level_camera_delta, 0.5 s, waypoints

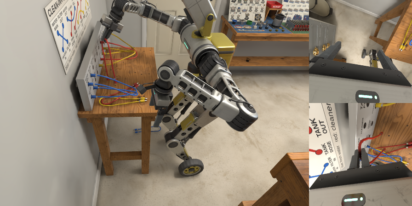R -259 501 1032, -51 84 -19, 75 55 37, 7. L 24 578 550, -19 98 -3, -15 0 99, 110. Base. Camera 1590, 3 69 73, 100 -4 0

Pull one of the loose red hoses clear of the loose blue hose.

R500500500500500499493 L500500500 B500500500
